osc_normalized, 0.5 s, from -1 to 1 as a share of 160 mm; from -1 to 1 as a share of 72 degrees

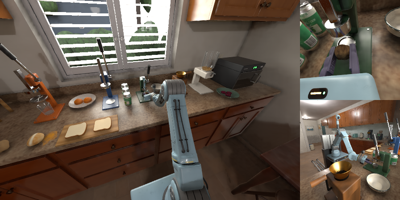R 785 -61 61, 95 26 -18, 27 -96 -1, 29. Camera 23 159 568, 77 -24 -59, -30 -95 0

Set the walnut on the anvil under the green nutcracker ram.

[0.241, 0.071, -0.018, 0.000, 0.000, 0.000, 1.00]
